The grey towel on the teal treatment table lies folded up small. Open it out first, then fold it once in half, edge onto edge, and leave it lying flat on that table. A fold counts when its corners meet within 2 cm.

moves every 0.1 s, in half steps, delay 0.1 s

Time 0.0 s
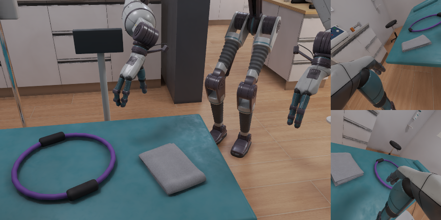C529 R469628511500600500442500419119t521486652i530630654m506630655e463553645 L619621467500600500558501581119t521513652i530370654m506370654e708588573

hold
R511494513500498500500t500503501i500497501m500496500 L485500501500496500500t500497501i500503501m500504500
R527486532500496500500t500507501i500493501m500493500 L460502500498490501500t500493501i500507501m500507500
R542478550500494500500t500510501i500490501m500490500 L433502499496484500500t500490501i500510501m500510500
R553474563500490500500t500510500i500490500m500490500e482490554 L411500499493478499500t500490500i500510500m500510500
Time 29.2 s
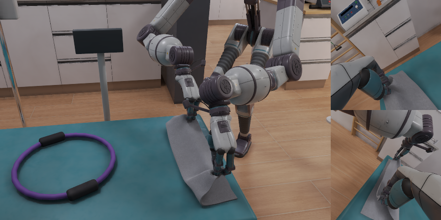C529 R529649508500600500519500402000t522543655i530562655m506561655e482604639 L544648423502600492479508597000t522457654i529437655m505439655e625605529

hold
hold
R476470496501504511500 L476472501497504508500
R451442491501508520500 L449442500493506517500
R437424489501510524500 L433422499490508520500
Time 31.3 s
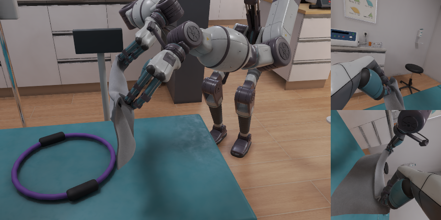C529 R464584499426567502487488402000t521543655i530562655m506561655e461571627 L477583420434570473489526596000t522457654i529437655m505439654e605586519

R498524501 L497524504497502504500
R517546503501502497500 L520546504499500498500
R527550505502502495500 L529550504500500496500
R529550506500500496500 L531550505500500496500
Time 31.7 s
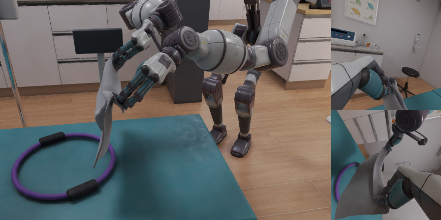C529 R461586500422563503484485402000t521543655i530562655m506561655e462572627 L474585421430566472489528595000t522457654i529437655m505439654e604588521

R532550507500500496500e511522504 L531548505500500496500
R534548506503500492500 L532550507502498495500
R536550505505498488500 L537552507502498490500
R543554506509496482500 L544556508503496483500
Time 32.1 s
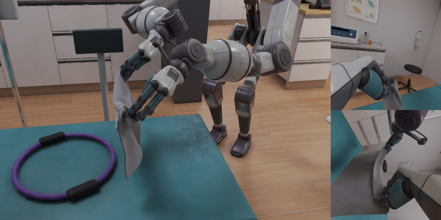C529 R468597501425566503483486402000t521543655i530562655m506561655e465578628 L481596422433569472489528595000t522457654i529437655m505439654e610594523

R549560509515496475500 L549558509502492477500
R555566509516494470500e518522496 L555564513503490474500
R559568507516494470500e518520496 L560570513505490473500
R562570508516494470500e521524497 L562572512504490471500
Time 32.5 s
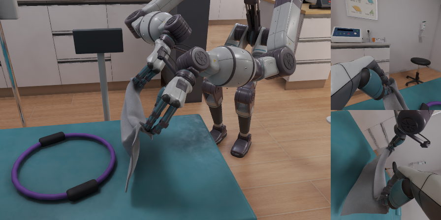C529 R479610503437578508486498401000t521543655i530562655m506561655e469583627 L492609424446579470489528595000t522457654i529437655m505439654e616599525

R563570509516494470500e522528496 L560572513502492472500
R563570509516494470500e523528498 L560570513502492472500
R560570509516494470500 L559570511504490471500
R556562506516494470500 L556564510504490471500
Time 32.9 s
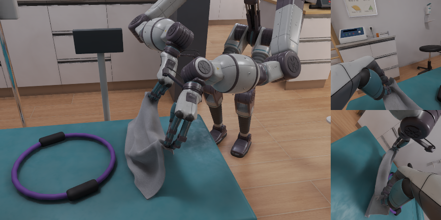C529 R493626505455588516491513401000t521543655i530562655m506561654e474589626 L507625427464588469488529595000t522457654i529437655m505439654e623603527

R555560507516492470500 L554562511503490474500
R557558508515494472500 L557556512499490476500
R563558507515494477500 L561556515494490478500
R568554507518494478500 L566556517492492479500
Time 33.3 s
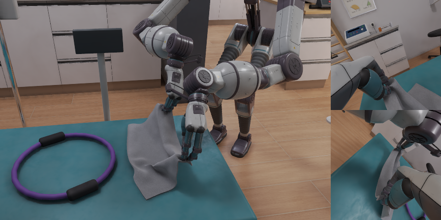C529 R507640507474593525501526404000t521543655i530562655m506560654e480594624 L520639429484593468486530594000t522457654i529437655m505439654e626606530

R568550507518494478500 L568552516490492480500
R563548507518494478500e531514476 L565548515490490480500
R561544506519494480500 L559544516490490480500
R553536503515496486500 L551538513491494487500e529510508
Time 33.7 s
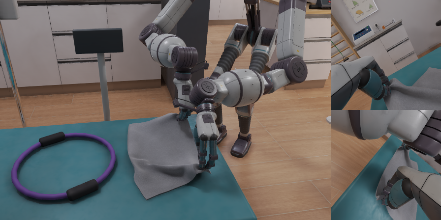C529 R522652509487592537510538408000t522543655i530562655m506560654e487599620 L535650432500592461485539591000t522457654i529437655m505439654e634611534

R546534504511498495500 L546536511492498493500e535510507
R543530506506500499500 L542530508494498496500e536512509
R537526507504500500500 L537526508495498498500e532512511
R523516502503500501500 L522518505
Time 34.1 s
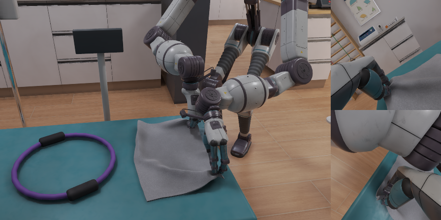C529 R532659510492589545515546412000t522543655i530562655m506560654e494601615 L545658435507589455485545588000t522457654i529437655m505439655e641613536

L507506501497500499500
hold
hold
hold
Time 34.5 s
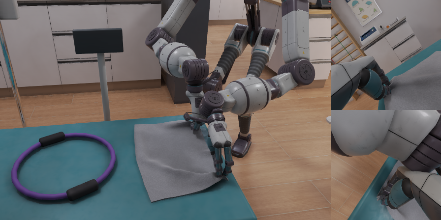C529 R535661511492588546514547413000t522543655i530562655m506560654e495602614 L549660435508588454485547587000t522457654i529437655m505439655e644614537

hold
Rt502525491i498487495m500497498 Lt501478492i500515494m501505497
Rt501507497i499505501m499513502 Lt500495497i501497500m500489500
Rt500482499i500531503m499531502 Lt499519500i500476502m500468501
Rt500470499i501541501m500535501 Lt498531500i499464500m500462502
Rt500469499i500532498m501523499 Lt499530500i499464499m501475500
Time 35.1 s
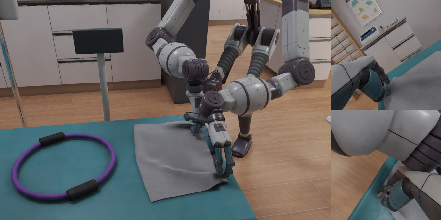C529 R535661511492588546514547413024t521535654i530579658m505581656e495602614 L549660435508588454485547587024t522465653i530423657m505418655e643614537

Rt500484499i500522496m501517499 Li500481498m501486499
R500504500i500517497m500513500 Lt500513500
Ri500515498m500512500 Lt500511499
Ri500513499m500511500 Lt500511500
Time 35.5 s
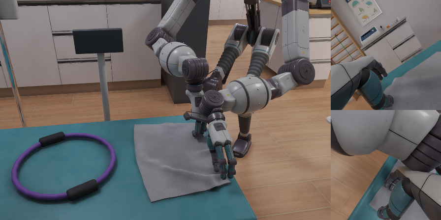C529 R535660511492588546514547413067t521512653i530600653m506600654e495602614 L549659435508588453485547587066t521483653i530397655m506397655e643614537

Ri500512499 Lt500511500
Ri501510500m500509501 Lt500511501
Ri501509501
Lt501511500
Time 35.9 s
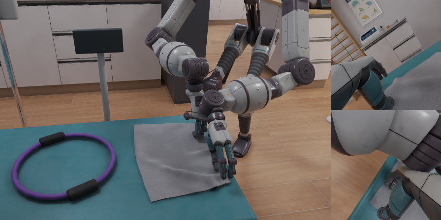C529 R535660511492589545514546412071t521512653i530605653m506604653e495602615 L549659435508588453485547587069t521486653i530397655m506397655e643614537

Ri500508501
R500510500i500508501m500506501
R501508502m500506502 L500508500
R500506504 L499506498t500511500
R498506505i501507500m500504501 L500504496
R499502507m500503501 L499500494
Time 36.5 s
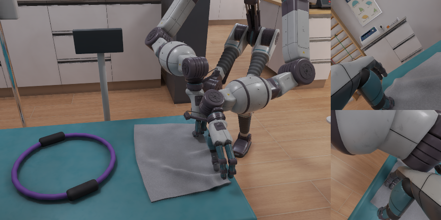C529 R535659511492589545514546412073t521512653i530606655m506606655e495602615 L549658435508588454485547587071t521488653i530397655m506397655e644614537

R499500507i501504500 L501498493
R499494507m500499500 L501492493
R499484507i500500501m500497500 L500482496t501504500
R499478507499500498500i500498501m500496500 L500478496503500501500t501500500
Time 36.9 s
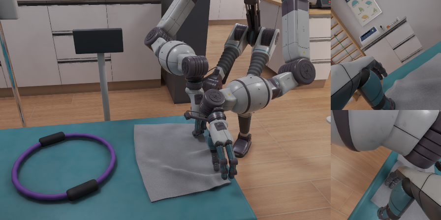C529 R535658512492589545514546412077t521512653i530610655m506609655e494602616 L549657433508588454485547587077t521494653i530397655m506397655e643613536

R499482507489500496500i499494500m500496499 L500482491512500503500t500494500
R499490512480500496500i499494499 L501490488521500503500t500492500
R496494515471500496500 L502492486529500504500
R496494515466500494500 L501492484531500505500
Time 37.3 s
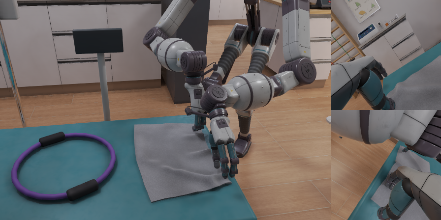C529 R535655514493592539515539409072t521512653i530605655m506604654e491603621 L549654432507592462485539591074t522491653i530397655m506397655e643612534

R497494517465500493500 L500490482532500507500e485476474
R497494517465500493500 L498490483534500506500t499499500e481474471
R495494518466500494500 L501492484534500506500e479474475
R497494517469500495500 L500492487529500506500
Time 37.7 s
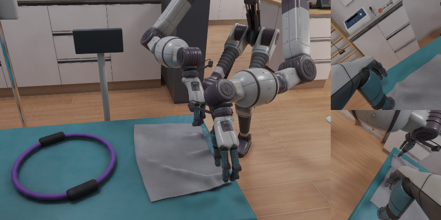C529 R535653516497599514516514402071t521512653i529603654m506604654e487608639 L549653429503599485483515597071t522488653i530396655m506397655e639607529

R497496512476500496500 L501492488522500505500
R499500507485500496500 L501498493515500504500
R499500503492500497500
hold
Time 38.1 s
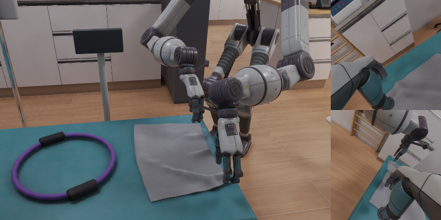C529 R534652518500600496517496401071t521512653i529603654m506604654e486611651 L549651428500600502483498599071t521488653i530396655m506397655e636603525

hold
L500500500
R503506492498500501500 L500506509504500500500
R510518475491500500500 L500518531512500501500
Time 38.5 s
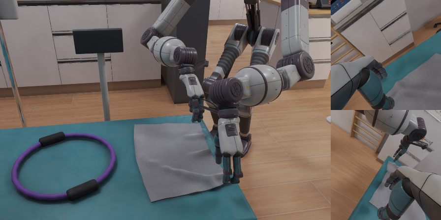C529 R534653518501600495517495402071t521512653i529603654m506604654e486611652 L549651428499600503483497599071t521488653i530396655m506397655e636603525

R516530463486500498500 L500528549517500503500
R517532463485500496500 L499532552517500503500
R515532471486500498500 L500530540514500502500
R509530482 L500530522509500500500
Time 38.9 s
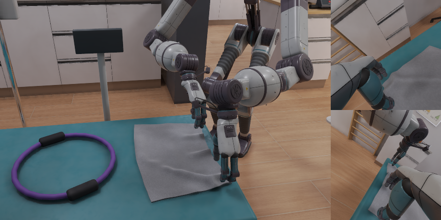C529 R537658511502599487516487402071t521512653i529603654m506604654e491614651 L548657437498599513484487598071t521488653i530396655m506397655e636606529

R504526494e504504500 L502526504
R500518504 L502518490
R498508510 L502506481
R497506512 L504504476i500499500
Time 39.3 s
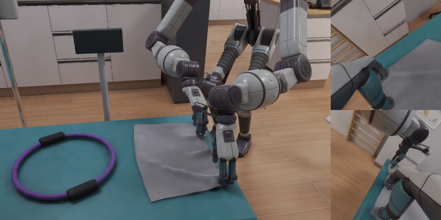C529 R538663509502599483516483403069t521513653i529603654m506604654e493615651 L549662439498599517484483597070t521488653i530398655m506398655e636607530

R497506512 L505504473
R498506514 L505504473i500498500
R498504514t500495500 L505502473m499498500
R496504515t500495501 L507504472i499497500
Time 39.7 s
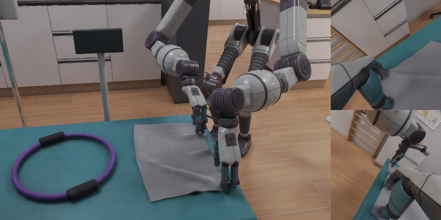C529 R538663512502599483516483403067t521516653i529603654m506604654e492615653 L549662434498599517484483597069t521488653i530399655m506398655e634605527

R495502513t501494501 L505500473i499496500m499497500
R497494512 L505492478
R496484515502500499500t501494500 L502482481498500501500i500496500m500498500
R494472523506500499500t500496500 L499470480493500499500i501500500m501500500e505488487
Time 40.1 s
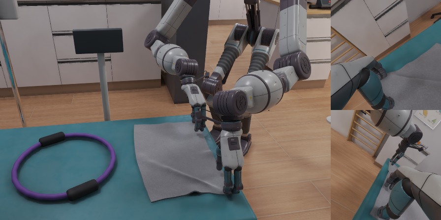C529 R537662514502599483516483403070t522513654i529603654m506604654e491615656 L550661428498599517484483597072t521488653i529396655m505396655e632603525

R490468529510500502500t500500499 L497468479486500498500i501501500m501501500
R487478537515500504500t500503499 L496478478481500498500i500502500
R488490535517500503500t500503500 L495492480481500498500
R494498519 L497498488i500501500
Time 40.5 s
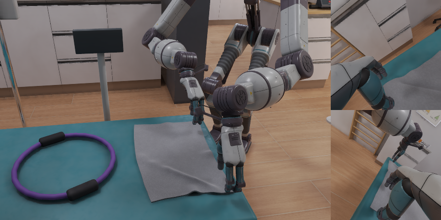C529 R535657521501599490516490402072t522511653i529603654m506604654e487613658 L550655423499600508484492598072t521488653i530396655m506396655e633601523

hold
hold
hold
R500520500 L498522505
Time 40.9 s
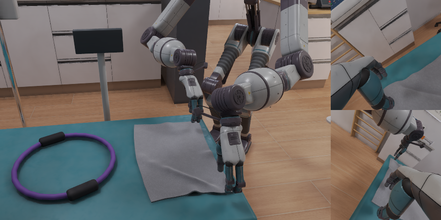C529 R534656524500600494516494402071t522512653i529603654m506604654e486612658 L550655422499600504483496599071t521488653i530397655m506396655e633601524

R501540497500502500500 L497542508
R502546499500504500500 L497546508
R500536500500502500500 L499534503
R500520500 L499520503
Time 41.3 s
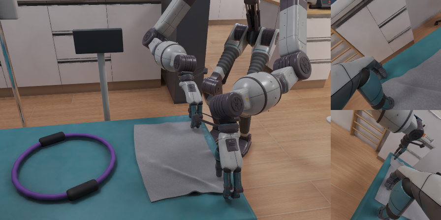C529 R534664523500600495515495401071t522512653i529603654m506604654e488614659 L549663423499600504483496599071t521488653i530397655m506396655e632603525

R500510500
Rt499501500 L500506500
hold
hold
L500510500t501500500
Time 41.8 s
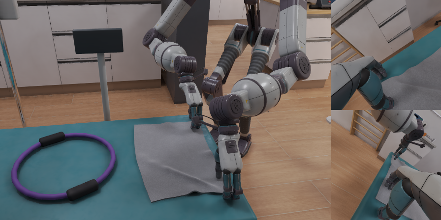C529 R534664523500600496515496401071t522512653i529603654m506604654e488614658 L549664423499600503483497599071t521488653i530397655m506396654e632603526

Rt499501500 L500514500
hold
L500514500502500499500t501499500
hold
Li500499500
Rt499502500i500498500m500498500 Lt501498500i500502500m500502500
R499506498t500505500i500495500m500495500 L499508503502500499500t500495500i500505500m500505500
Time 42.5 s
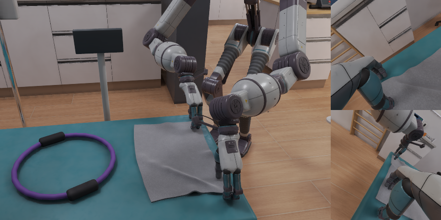C529 R534664523500600496515496401070t522513653i529603654m506604654e489614658 L549664423499600502483498599071t521488653i530398654m506397654e632604526

R498504496500500500500 L500502504
R499504494i500495500m500495500 L498500505t500495500i500505500m500505500
R501504493t500505500i500495500m500495500 L498502505t500495500i500505500m500505500
R501504493i500495500m500495500 L498502505i500505500m500505500
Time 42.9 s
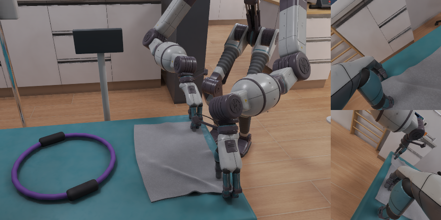C529 R534665523500600496515496401063t522514653i529598654m506598654e489614657 L549664424499600503483497599062t521484653i530402654m506403654e632604526

R501504493t500505500i501495500m500495500 L498502505t501496500i500505500m500505500
R501504493497500499500t500505500i501495500m500495500 L498502505t501496500i500505500m500505500
R501504493i500496500m500495500 L499502507t501496500i500505500m500505500
R501504493t500506500i500496500m500495500 L501502506t500496500i500505500m500505500
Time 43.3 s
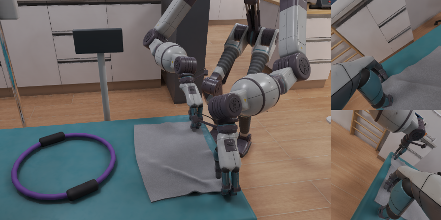C529 R534664521501600496515496401056t521515653i530591654m506592654e489614656 L549664425499600503483497599050t521480653i530409654m506410654e632604527

R502504495496500500500t500506500i500496500m500495500 L498502505t500496500i500505500m500505500
R502504495t500506500i500496500m500495500 L498502505t500496500i500505500m500505500
R499504494t500507500i500496500m500495500 L498502505t500496500i500505500m500505500
R501506493i500496500m500495500 L498502505502500499500t500496500i500505500m500505500
